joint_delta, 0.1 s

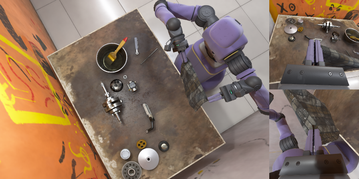R joints 107 48 -47 121 115 -62 44, 365 1 242, 11 89 -45, 64 -41 -65, 2. L joints 157 84 -76 132 -95 74 -134, 396 223 323, 95 -17 -26, -16 -99 4, 2. Torso joints 24. Camera 729 160 1185, -8 -16 -98, -86 51 -1

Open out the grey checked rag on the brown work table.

R534495491520473481521501 L510476514469565601491503
